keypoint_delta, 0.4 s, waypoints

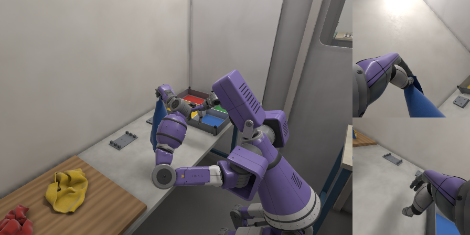R 100 789 1232, -17 98 -11, -84 -9 54, 62, tips 15 8 124, 21 86 125, 4 85 125, -13 86 122. L -79 491 1010, -36 62 70, 29 78 -55, 0, tips 12 -47 120, 17 -58 125, 4 -58 125, -12 -53 122. Base. Camera 1760, -1 52 85, 100 2 0

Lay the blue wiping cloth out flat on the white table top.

R510500489447486459439459455t500497500i500502500m500502500r500502500 L500500500t507475486i503520491m501509495r500500499 B500500500
